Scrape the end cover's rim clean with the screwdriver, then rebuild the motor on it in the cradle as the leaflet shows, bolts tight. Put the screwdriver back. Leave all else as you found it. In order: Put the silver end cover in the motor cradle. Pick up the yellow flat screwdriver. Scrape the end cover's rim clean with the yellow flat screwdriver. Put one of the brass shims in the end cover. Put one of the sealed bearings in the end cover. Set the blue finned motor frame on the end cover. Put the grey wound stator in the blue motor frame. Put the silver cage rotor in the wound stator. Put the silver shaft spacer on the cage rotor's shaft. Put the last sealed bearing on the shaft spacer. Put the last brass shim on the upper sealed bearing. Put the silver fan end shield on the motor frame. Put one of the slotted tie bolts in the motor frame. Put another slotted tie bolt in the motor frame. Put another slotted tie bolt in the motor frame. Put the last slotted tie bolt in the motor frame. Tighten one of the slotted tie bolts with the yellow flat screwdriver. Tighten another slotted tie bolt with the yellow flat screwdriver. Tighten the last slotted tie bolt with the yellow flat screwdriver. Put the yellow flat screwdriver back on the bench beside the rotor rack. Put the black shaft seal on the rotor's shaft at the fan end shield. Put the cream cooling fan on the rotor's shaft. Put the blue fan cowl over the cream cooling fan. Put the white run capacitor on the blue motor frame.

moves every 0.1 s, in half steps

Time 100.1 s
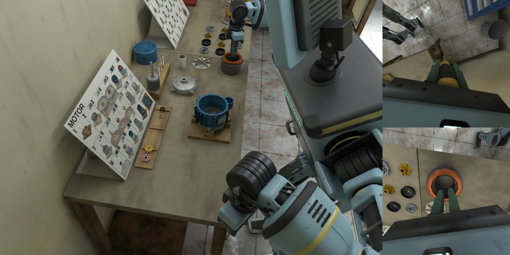C548 R552703562500600499518499402012e628658564 L529666328500600500430500429029e589631283

R500530506
R500542504
R499552503e502506499
R499558503e502510499
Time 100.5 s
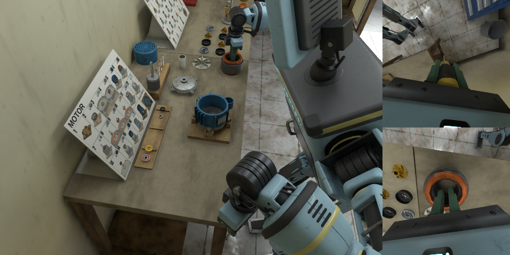C548 R552713563500600499518499402012e629658564 L529666328500600500430500429029e589631283

R498558501
R500552500
R500540500
R500532500
